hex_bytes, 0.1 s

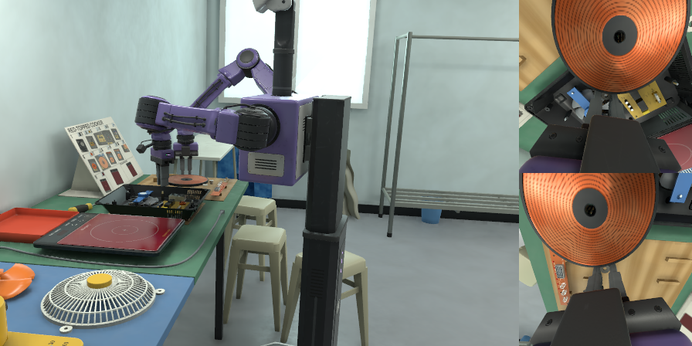R -274 423 1823, 2 100 -1, -99 2 -15, 16. L -335 422 1668, 2 100 -1, 61 -2 -79, 16. Base. Camera 510, 1 22 98, 100 -4 0

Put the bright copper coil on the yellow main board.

8097FD8027FC8077F4FFF800800800800800800FFE7EC7FF8B1
